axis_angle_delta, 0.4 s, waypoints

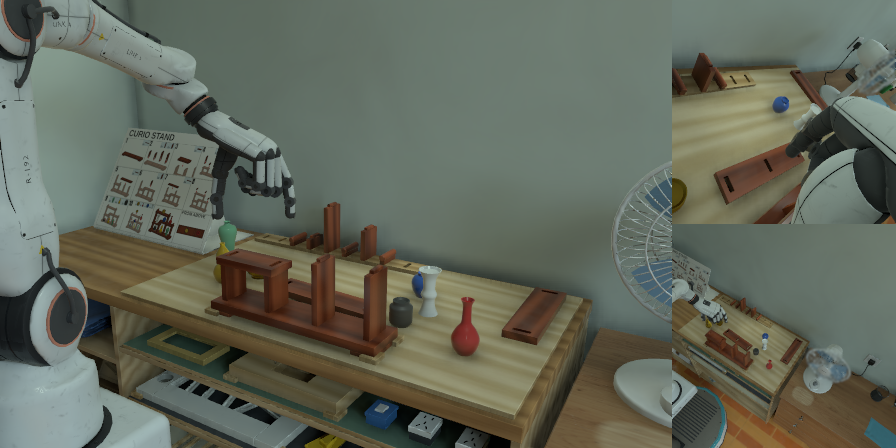R 536 23 186, 1 -3 -100, 50 -87 3, 82, tips 22 -4 177, 22 136 178, 9 62 105, -14 57 94, -30 55 84. Base. Camera -319 -694 475, 82 51 -28, 53 -85 0

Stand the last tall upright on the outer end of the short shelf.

position: 3.3 2.5 0.1; rotation: 0.01 -0.06 1.00 14.7; gripper: 7.3; thumb: 0.0 0.5 0.0; index: 0.0 -0.7 0.0; middle: 0.0 0.0 0.0; ring: 0.0 0.0 0.0; little: 0.0 0.0 0.0
base: 0.0 0.0 0.0
